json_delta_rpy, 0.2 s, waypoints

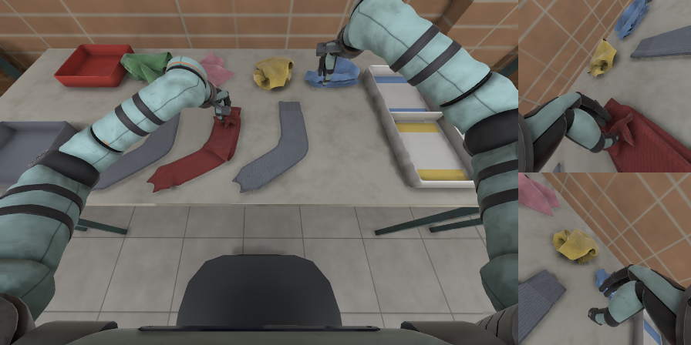R 673 -187 120, 0 0 -100, 100 0 0, 31, tips 13 18 104, 18 61 105, 3 61 105. L 604 109 39, 0 0 -100, -97 26 0, 21, tips 13 -23 104, 18 -56 105, 4 -57 105. Base. Head 0 49. Camera 195 0 445, 45 0 -89, 0 -100 0

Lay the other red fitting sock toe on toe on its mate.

{"right": {"position": {"x": 0.1, "y": 0.8, "z": 0.3}, "rotation": {"roll": -0.6, "pitch": -0.5, "yaw": -0.1}, "thumb": {"thumb_x": 0.2, "thumb_y": -0.1, "thumb_z": 0.0}, "index": {"index_x": 0.0, "index_y": 0.1, "index_z": 0.0}, "middle": {"middle_x": 0.0, "middle_y": -0.1, "middle_z": 0.0}}, "left": {"position": {"x": -3.9, "y": 2.9, "z": 21.3}, "rotation": {"roll": -0.1, "pitch": 0.0, "yaw": -0.8}, "grip": 0.36, "thumb": {"thumb_x": 0.1, "thumb_y": 4.5, "thumb_z": 0.5}, "index": {"index_x": 0.1, "index_y": -3.9, "index_z": 0.1}, "middle": {"middle_x": 0.0, "middle_y": -3.0, "middle_z": 0.0}}, "base": {"forward": -1.0, "left": 0.6, "turn_left": 0.0}}
